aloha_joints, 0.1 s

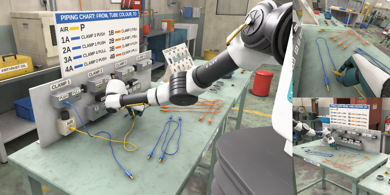R joints 18 46 44 6 -92 155, 231 -747 28, 5 -42 -91, -99 -12 0, 1, tips 16 34 125, 16 57 126, 7 44 70, -10 40 62, -21 40 56. Torso joints 389. Base. Camera 374 247 528, -18 -91 -38, -98 20 1
[0.311, 0.799, 0.767, 0.097, -1.610, 2.698, 0.01, 0.016, 0.034, 0.125, 0.016, 0.057, 0.126, 0.007, 0.044, 0.070, -0.010, 0.040, 0.062, -0.021, 0.040, 0.056, 0.389, 0.000, 0.000, 0.000]

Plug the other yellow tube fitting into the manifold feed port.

[0.315, 0.795, 0.759, 0.092, -1.605, 2.697, 0.01, 0.016, 0.038, 0.124, 0.016, 0.053, 0.125, 0.006, 0.044, 0.071, -0.010, 0.041, 0.063, -0.021, 0.039, 0.057, 0.389, 0.000, 0.000, 0.000]
